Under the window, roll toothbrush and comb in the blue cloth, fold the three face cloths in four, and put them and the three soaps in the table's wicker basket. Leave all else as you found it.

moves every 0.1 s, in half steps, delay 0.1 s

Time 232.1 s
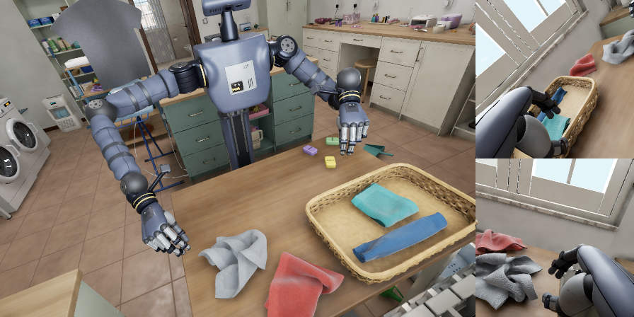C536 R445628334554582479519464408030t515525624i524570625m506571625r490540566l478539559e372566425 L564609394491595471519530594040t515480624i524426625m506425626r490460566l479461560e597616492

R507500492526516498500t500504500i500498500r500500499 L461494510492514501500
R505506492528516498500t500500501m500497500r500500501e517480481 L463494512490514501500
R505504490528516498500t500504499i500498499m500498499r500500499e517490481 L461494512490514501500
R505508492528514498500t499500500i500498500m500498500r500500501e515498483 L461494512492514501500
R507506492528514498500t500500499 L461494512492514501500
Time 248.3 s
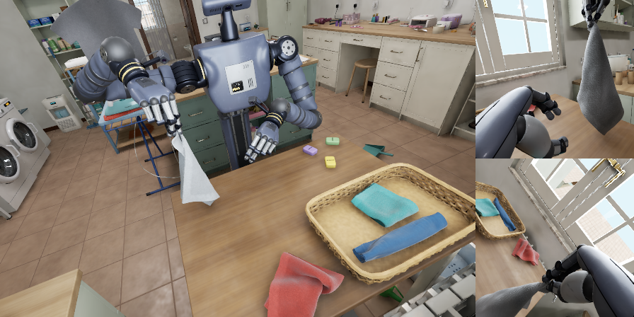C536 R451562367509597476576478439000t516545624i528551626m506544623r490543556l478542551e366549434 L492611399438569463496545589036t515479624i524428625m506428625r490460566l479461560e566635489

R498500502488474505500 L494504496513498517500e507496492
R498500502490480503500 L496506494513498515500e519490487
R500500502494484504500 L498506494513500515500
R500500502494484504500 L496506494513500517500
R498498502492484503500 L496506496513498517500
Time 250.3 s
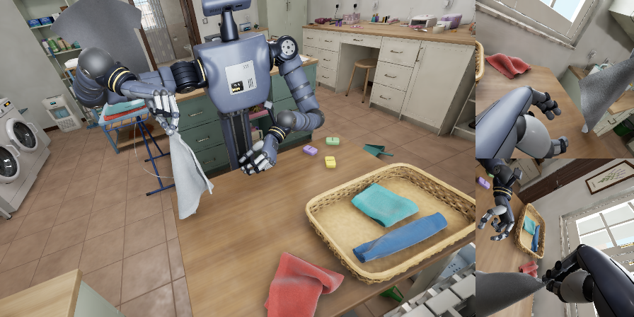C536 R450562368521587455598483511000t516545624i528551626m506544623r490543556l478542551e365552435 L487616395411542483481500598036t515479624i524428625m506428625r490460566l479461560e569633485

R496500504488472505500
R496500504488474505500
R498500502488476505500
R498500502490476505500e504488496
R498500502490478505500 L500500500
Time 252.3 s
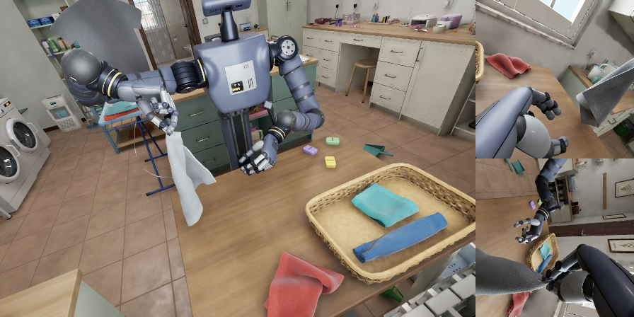C536 R448562369536579450581500559000t516545624i528551626m506544623r490543556l478542551e367550432 L487616395411542483481500598036t515479624i524428625m506428625r490460566l479461560e569633485

hold
hold
hold
hold
hold
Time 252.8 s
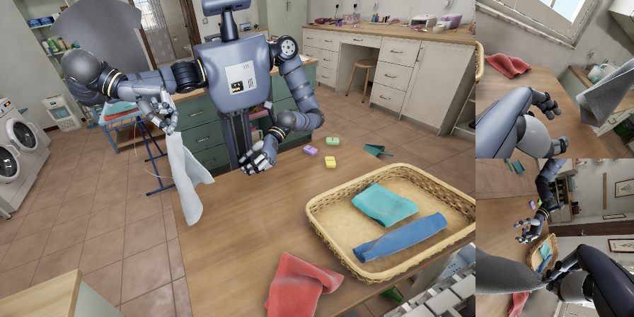C536 R448562369536579450581500559000t516545624i528551626m506544623r490543556l478542551e367550432 L487616395411542483481500598036t515479624i524428625m506428625r490460566l479461560e569633485

hold
hold
hold
hold
hold
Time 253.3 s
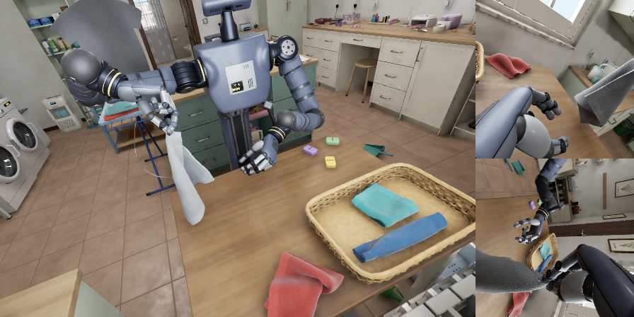C536 R448562369536579450581500559000t516545624i528551626m506544623r490543556l478542551e367550432 L487616395411542483481500598036t515479624i524428625m506428625r490460566l479461560e569633485

hold
hold
hold
hold
hold
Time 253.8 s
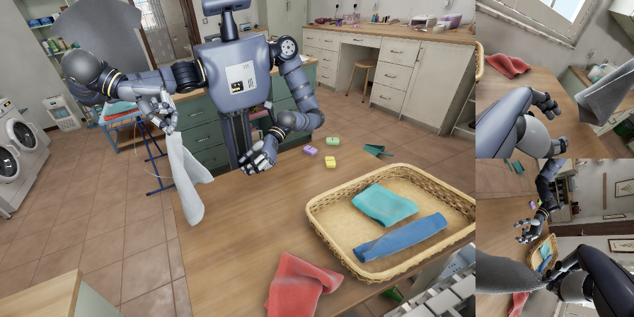C536 R448562369536579450581500559000t516545624i528551626m506544623r490543556l478542551e367550432 L487616395411542483481500598036t515479624i524428625m506428625r490460566l479461560e569633485

hold
hold
hold
hold
hold
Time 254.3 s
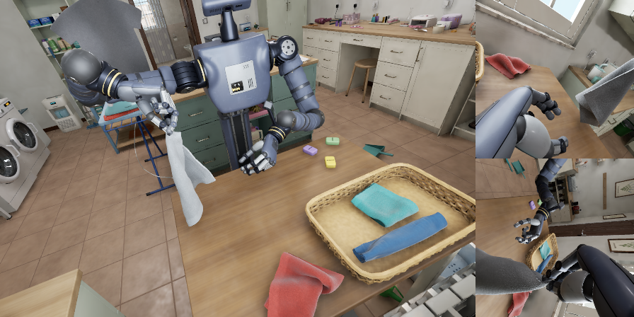C536 R448562369536579450581500559000t516545624i528551626m506544623r490543556l478542551e367550432 L487616395411542483481500598036t515479624i524428625m506428625r490460566l479461560e569633485

hold
hold
hold
hold
L497498478500510500500
L493496453500520500500
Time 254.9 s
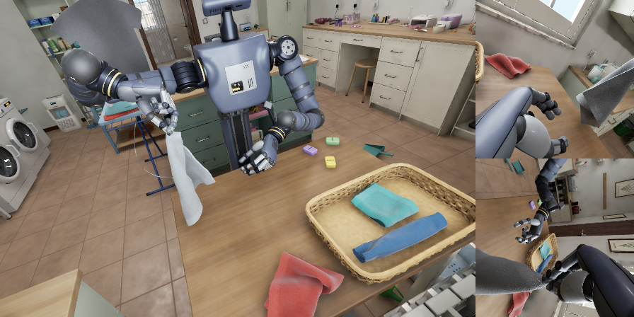C536 R448561369536578450581500559000t516545624i528551626m506544623r490543556l478542551e367550432 L487616393410542486484500599036t515479624i524428625m506428625r490460566l479461560e569631483

L494492441500524500500
L494492441500524500500
L494492443500522500500
L494492445500522500500
L496490446500522500500
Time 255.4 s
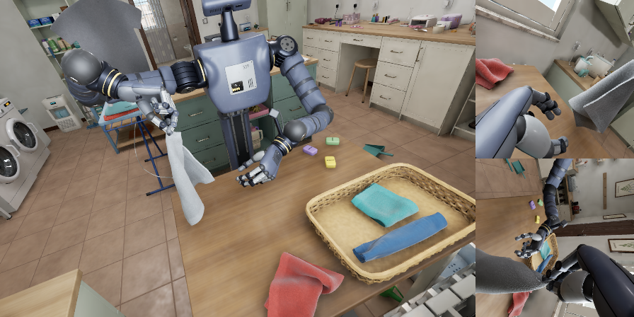C536 R448562369536579450581500559000t516545624i528551626m506544623r490543556l478542551e367550432 L485614379409542505506500600036t515479624i524428625m506428625r490460566l479461560e571618466

L494490443500522500500
L494492443500522498500
L493492449500522500500
L494496470498514500500
hold
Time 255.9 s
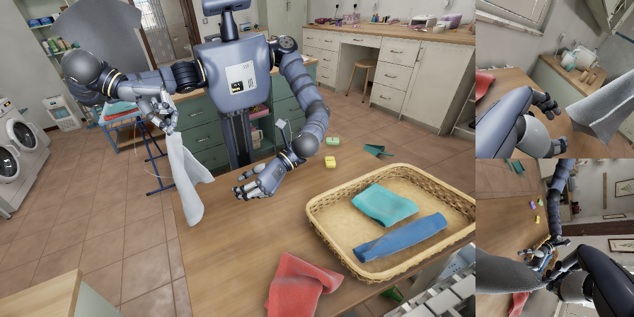C536 R448562369536579450581500559000t516545624i528551626m506544623r490543556l478542551e367550432 L483612366412542523525500597036t515479624i524428625m506428625r490460566l479461560e561608452

L502500500
hold
hold
hold
hold
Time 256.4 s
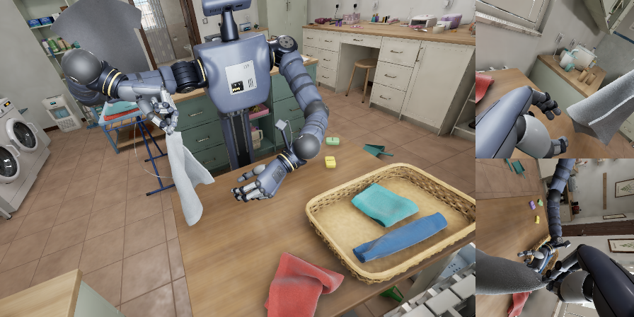C536 R448562369536579450581500559000t516545624i528551626m506544623r490543556l478542551e367550432 L483612366412542522525500597036t515479624i524428625m506428625r490460566l479461560e561608452

hold
hold
hold
hold
hold
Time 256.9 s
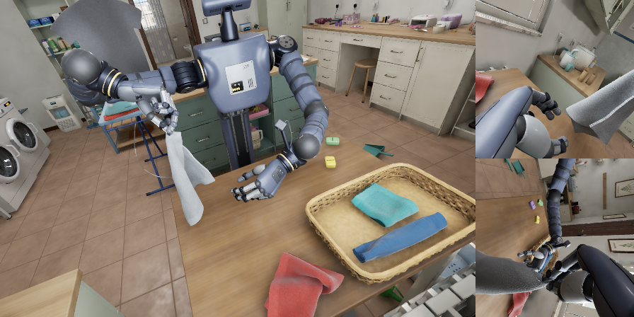C536 R448562369536579450581500559000t516545624i528551626m506544623r490543556l478542551e367550432 L483612366412542522524500597036t515479624i524428625m506428625r490460566l479461560e561608452

hold
hold
hold
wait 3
L488492507498494500500m500501500
L473486514496490502500t500495499i500503499m500503499r500500499l500500499
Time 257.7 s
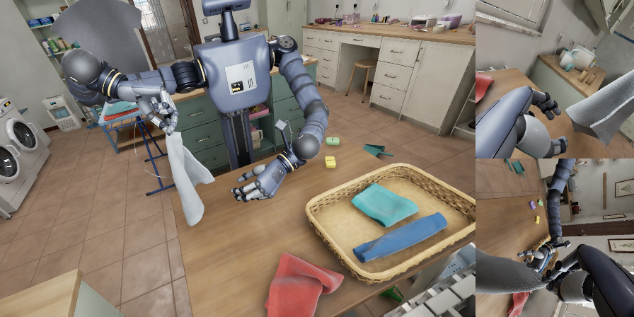C536 R448562369536579450581500559000t516545624i528551626m506544623r490543556l478542551e367550432 L482611366412542520523501597036t515479624i524428625m506428625r490460566l479461560e561608453

L467486520494488502500t500499500i500501500m500501500r500500501l501500500
L469486520492488501500t500497500i500502500m500502500r500500499
L469486520492488501500t500502501i500498501m500499501r500500501
L469484518494488502500t500497500i500501500m500502500r500500499l500500499
L467486520494488502500t500501500i500499500m500499500r500500501l499500500
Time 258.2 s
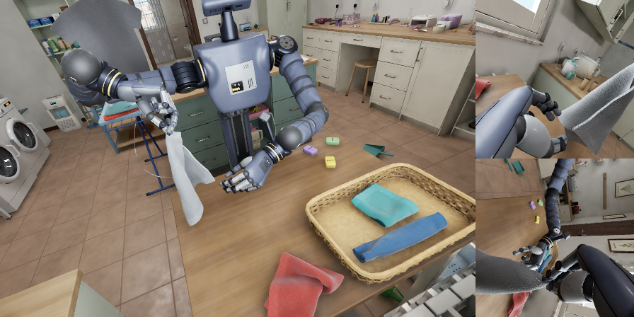C536 R448562369536579450581500559000t516545624i528551626m506544623r490543556l478542551e367550432 L474608371410542508512507599032t515477624i524429626m506430626r490460566l479461559e562613456

L469484518492488501500i500501500
L479490513496492500500t500501500m500499500l500500501e498506504
hold
hold
hold
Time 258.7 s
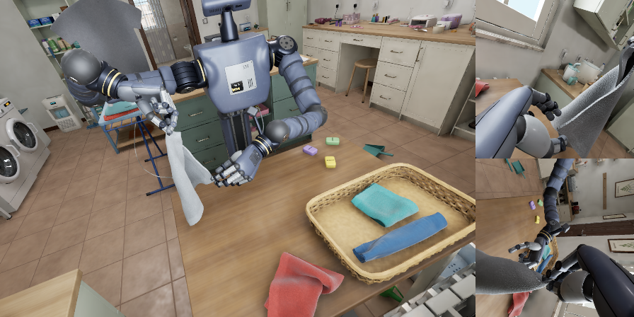C536 R448562369536579450581500559000t516545624i528551626m506544623r490543556l478542551e367550432 L469606373409542501506510599032t515477624i524430625m506430625r490460567l479461560e562614457

Li500499500
hold
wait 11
L492504499t500498500i500502500m500502500r500500499
L484508499t500492499i500504499m500504499r500500498l500500498
L480510499t500498500i500502500m500501500r500500499l500500499
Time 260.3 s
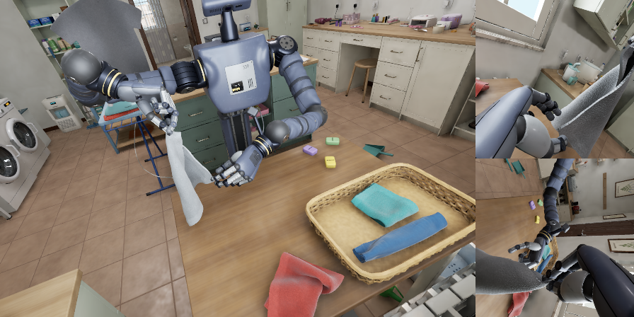C536 R449562369536579450581500559000t516545624i528551626m506544623r490543556l478542551e367550432 L468606373409542501506510599031t515476624i524430625m506431625r490460566l479461560e560614457

L480508499t501492498i500505499m500504498r500500498l500500498
L480508499t500500501i500502500m500502500r500500501l500500501
L482508499t500496499m500503499
L490506499t501488497i499505499m500506499r500500498l501500499
Lt500498500i500501500m500501500r500500501l501500500
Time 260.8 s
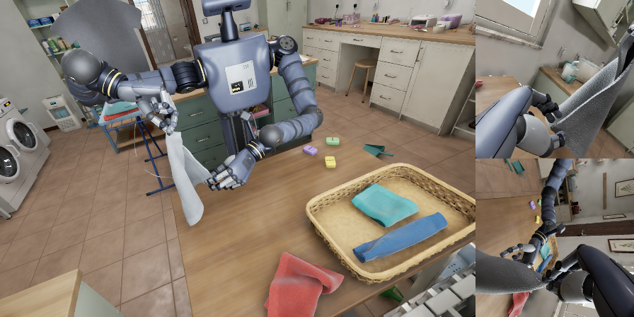C536 R448562369536579450581500559000t516545624i528551626m506544623r490543556l478542551e367550432 L463609373409542501506510599020t515469623i524434625m506435624r490460566l478461559e557615456

Lt500493498i500504499m500503499r500500498l500500498
Lt499505502i500499501m500499501r500500501l500500501
Lt500496499i500503500m500503500r500500499l500500499
Lt499502502i500502501m500502502r500500502l500500502
Lt500500501i500503500m500503501l500500501
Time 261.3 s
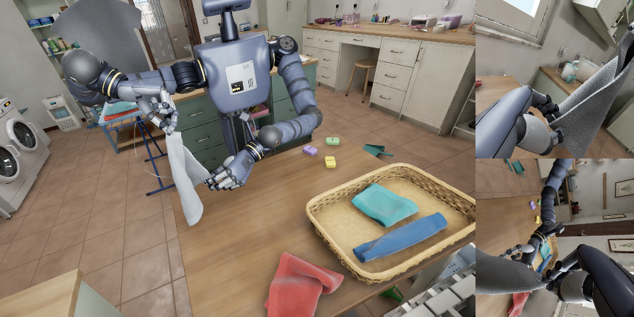C536 R448562369536579450581500559000t516545624i528551626m506544623r490543556l478542551e367550432 L463609373409542501506510599011t515464623i523438625m506438624r490460565l479461558e557615456

Lt500501502i500503501m500503501
Lt500498501i500504500m500505500
Lt500497500i500505500m500505500
Lt500495500i500506500m500505500
Lt500495500i500505500m500505500
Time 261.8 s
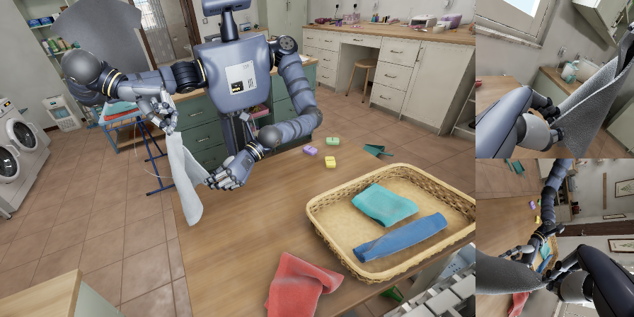C536 R448562369536579450581500559000t516545624i528551626m506544623r490543556l478542551e367550432 L463609373409542501506510599004t515463624i523444625m506444625r490460566l479461559e557615456

Lt500495500i500506500m500505500
Lt500493499i500507498m500506499
Lt500492499i500508498m500507499
Lt501485495i498508497m499507496r500500499l500500499
Lt503474491i496511496m499511494r500500497l501500497
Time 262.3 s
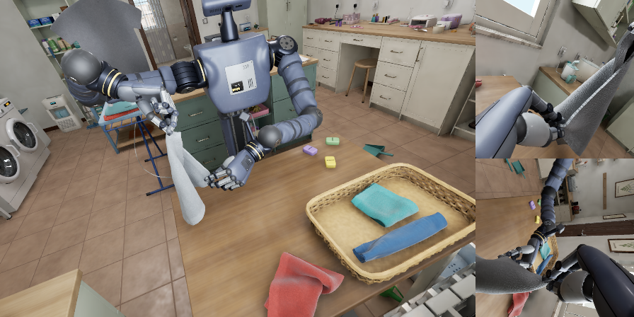C536 R448562369536579450581500559000t516545624i528551626m506544623r490543556l478542551e367550432 L463609373409542501506510599000t515463626i525450626m507449627r490460566l479461559e557615456

Lt504466486i494515494m498515491
Lr500500497
Lr500500497l501500498
Lt505468486r500500497l500500498
Lr500500497l500500498
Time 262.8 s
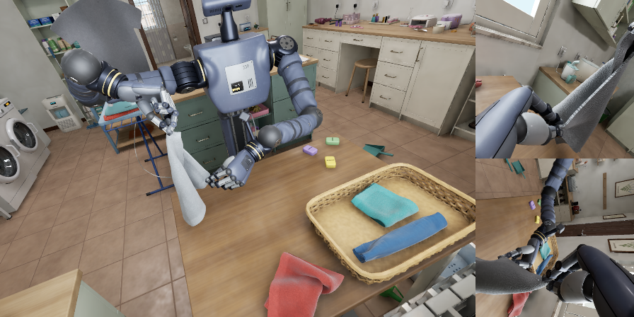C536 R448562369536579450581500559000t516545624i528551626m506544623r490543556l478542551e367550432 L463609373409542501506510599000t512461626i520449626m506450626r490460562l479461556e557615456

Lr500500497l500500498
Ll500499498
Lr500499498l500499498
Ll500499498
Lr499499498
Ll500499499
Lr499499499
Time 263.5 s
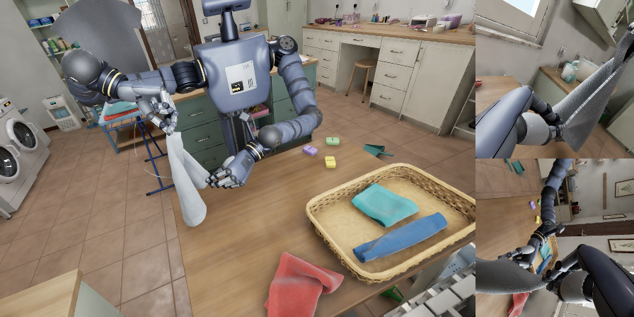C536 R448562369536579450581500559000t516545624i528551626m506544623r490543556l478542551e367550432 L463609373409542501506510599000t512461626i519449626m506450626r490459557l478459551e557615456

Lr500498499l500499499
hold
R498498502502502500500 L500498504
R492498503504508498500 L501496508498498496500
R488500505506512498500 L503494512499498492500
R485500509508514497500 L501492514501498490500
R485500509508514497500 L501490516501496490500
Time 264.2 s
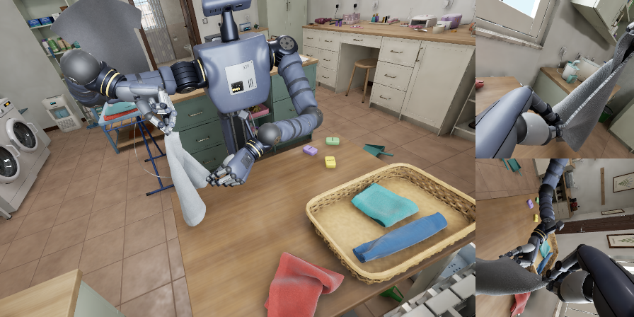C536 R446562370534580450585497553000t516545624i528551626m506544623r490543556l478542551e365552434 L463608374411546500506511599000t512461626i519449626m506450626r490457556l478458551e557615457

R484500507510516497500 L503490516501496488500
R482500507510518497500 L505490518501496488500
R479502509510520497500 L503488520501496486500
R479502511512520497500 L501486522501496486500
R477502511512522495500 L501484522499496486500
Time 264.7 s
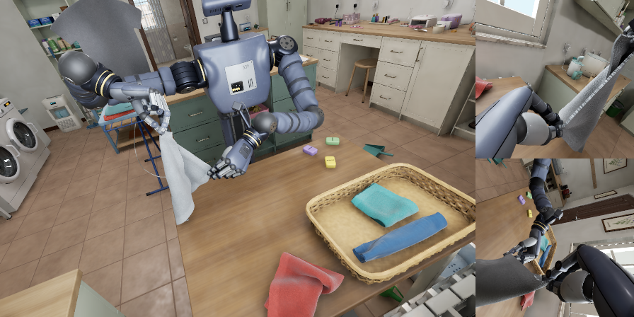C536 R441562372529583453592490538000t516545624i528551626m506544623r490543556l478542551e362555439 L464605379417556497503509600000t512461626i519449626m506450626r490457556l478458551e558614456

R477502511514524495500 L503486522499496484500
R477504513514524495500 L503484522501496482500
R477504513514524495500 L500482524501496482500
R477504513514524495500 L500480526499494482500
R475506512514526495500 L500480526499494482500
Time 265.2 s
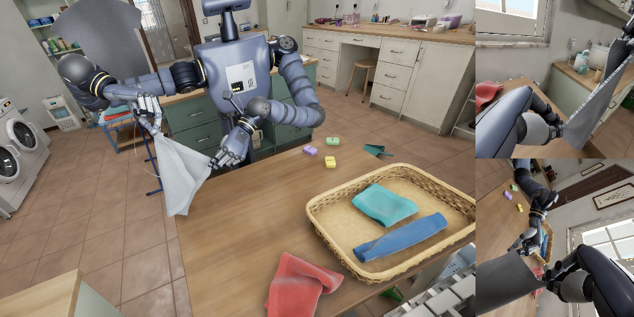C536 R435564375523588459597481515000t516546624i528551626m506544623r490543556l478542551e359560445 L465601385427568494500509600000t512461626i519449626m506450626r490457556l478458551e558611453

R475506512516526495500 L500478526501494482500e503466478
R475506512516528495500 L498478526501496482500e512452471
R477508513516528495500 L498478526501496482500e514440467
R477510513516528495500 L498478526501494480500e510436467
R477510513516526495500 L498476526499494480500e506430468
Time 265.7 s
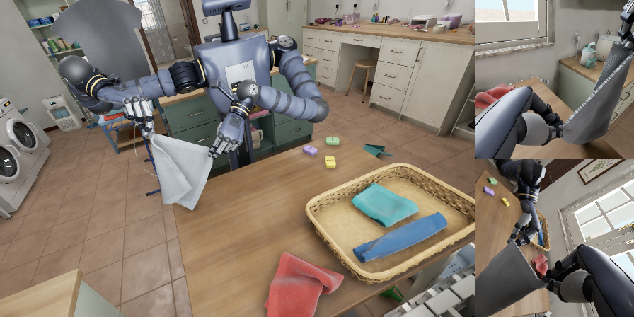C536 R428566379518592467596476487000t516546624i528551626m506544623r490543556l478542551e357565452 L465596392439579490496509599000t512462626i519449626m506450626r490457556l478458551e560598446

R475510514516526495500 L496476526499496482500e502428470
R477510515514528495500 L496474526501496482500e498424472
R479510515514528495500 L494476526501494480500e492422473
R479510513516526495500e497520518 L494474524501494482500e487420477
R479510513516526495500 L494476524501496482500e487420481
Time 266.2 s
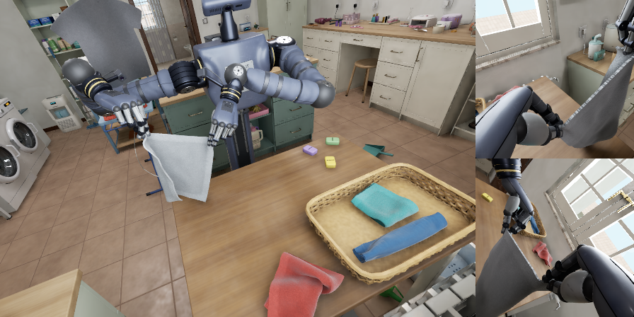C536 R422569383516596476588475460000t516546624i528551626m506544623r490543556l478542551e355570458 L464590398455588487492511599000t511462626i519449626m506450626r490457556l478458551e560578439

R481512513514524495500 L495476522501496482500e483422485
R483512513514524495500 L495476520501496482500e479426489
R485510513514524495500 L493476520501496484500e475434490
R485510513512522497500 L493478520501496486500e474440496
R485512513512520497500e499510518 L493480518501496486500e474446500
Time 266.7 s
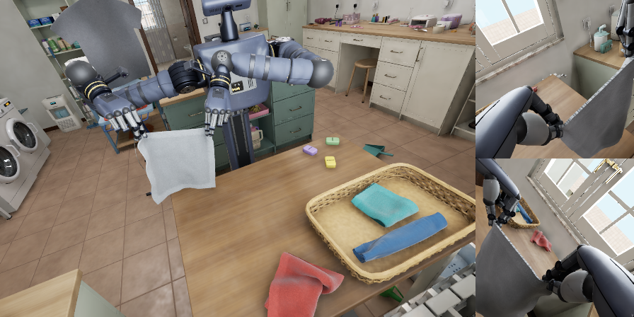C536 R417572386516598486575478438000t516546624i528551626m506544623r490543556l478542551e355575462 L463584404469594486490511599000t511462626i519449625m506450626r490457556l478458551e554559436

R487510511512520495500 L493480518501496486500e472448500
R489508509510520497500 L493478518499496486500e476452500
R489512511510518497500 L495484516499496488500e476458502
R491508509510516497500 L493482514501496488500e478454505
R491508509508514497500 L493486512501496490500e478458507
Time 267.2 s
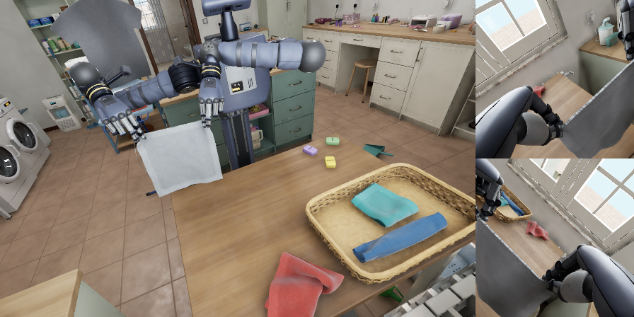C536 R414575390518598493562483423000t516546624i528551626m506544623r490543556l478542551e354576467 L462579408481597485487513598000t511462626i519450625m506450626r490457556l478458551e547546437

R493506508506512498500 L493486512501498490500e482462507
R496504506506510498500 L495488508501498492500e486472505
R498502504 L500494504e494484504
hold
hold
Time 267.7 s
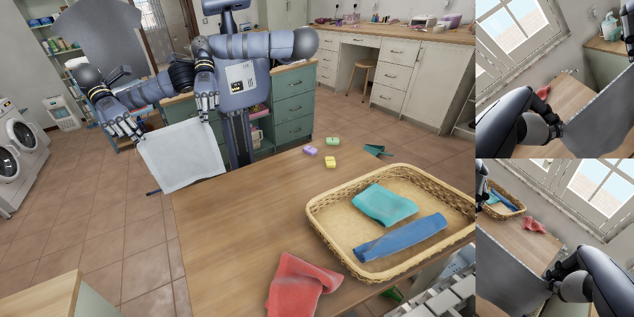C536 R413576391519598496555486418000t516546624i528551626m506544623r490543556l478542551e354577468 L461577410488598485486514598000t511462626i519450625m506450626r490457556l478458551e544540438

hold
hold
hold
hold
hold
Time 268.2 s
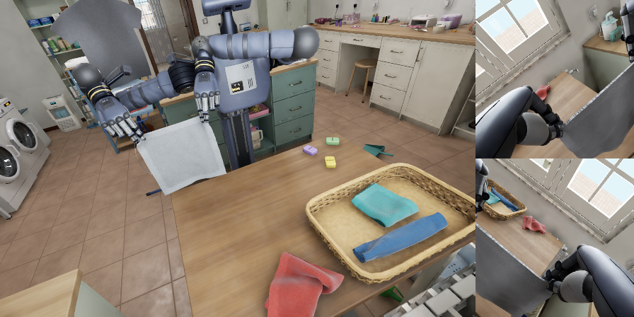C536 R413576391519598496555486418000t516546624i528551626m506544623r490543556l478542551e354577468 L461577410488598485486514598000t511462626i519450625m506450626r490457556l478458551e544540438

hold
hold
hold
hold
hold
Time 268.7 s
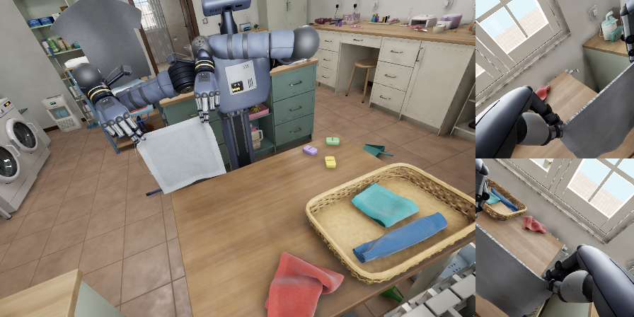C536 R413576391519598496555486418000t516546624i528551626m506544623r490543556l478542551e354577468 L461577410488598485486514598000t511462626i519450625m506450626r490457556l478458551e544540438

hold
R500500500
hold
hold
hold
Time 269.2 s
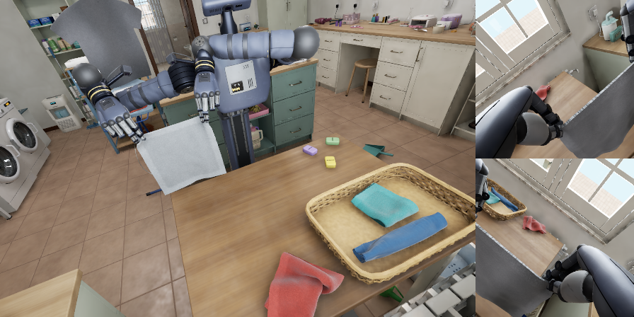C536 R413576391519598496555486418000t516546624i528551626m506544623r490543556l478542551e354577468 L461577410488598485486514598000t511462626i519450625m506450626r490457556l478458551e544540438

hold
hold
R498514500502502502500 L500514500502500500500e502492502
R496528498504502502500 L500528500504498500500e502484504
R496534498504502502500 L500534500504498500500e502480506
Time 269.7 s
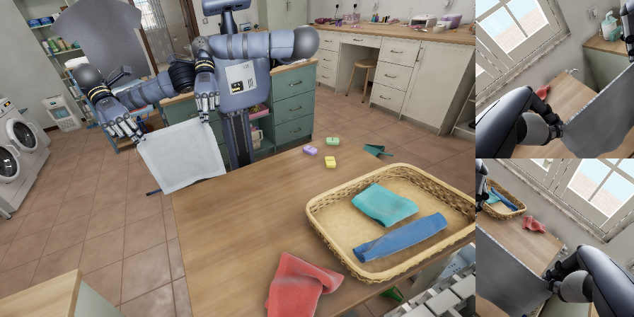C536 R412579391518598497554487417000t516546624i528551626m506544623r490543556l478542551e354577469 L461579410488598486486513598000t511462626i519450625m506450626r490457556l478458551e544539438

R496534498504502502500 L500534500504498502500e500480506
R496534498504502502500 L500534500506498502500e500482506
R498534496504502502500 L502532498506498500500e498494502
R503534486504502502500 L507534486504498500500
R508534474 L512534475504500500500
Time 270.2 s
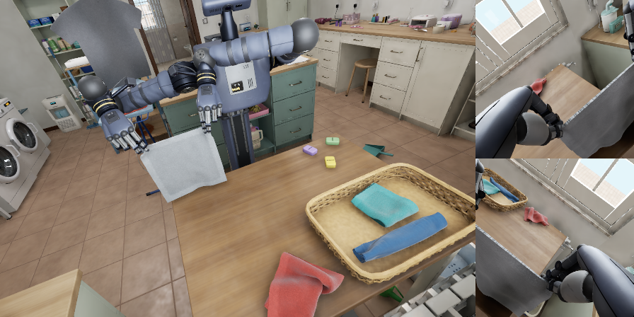C536 R412588390517599500553491416000t516546624i528551626m506544623r490543556l478542551e354577471 L461588410488599490484508598000t511462626i519450625m506450626r490457556l478458551e544537439

R512534469502500504500 L514534469506500500500
R512534467504500504500 L516534467
R514534465 L516536465504500502500
R515536461502500502500 L516538463
R515536459 L517538461502502500500e514538493
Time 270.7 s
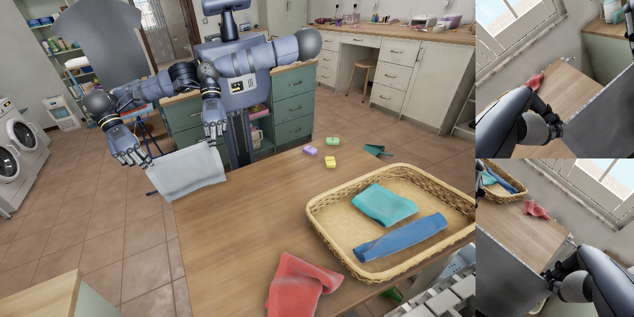C536 R415598382514599503553495416000t516546624i528551626m506544623r490543556l478542551e354572464 L464597401487599494484504599000t511462626i519450625m506450626r490457556l478458551e547544437

R515536459 L519538457e516550493
R515538459500500500500 L519538457e516560493
R515538457 L519538459e514560495
R515536457 L517538461e508550497
R515536461 L517538461e508546499
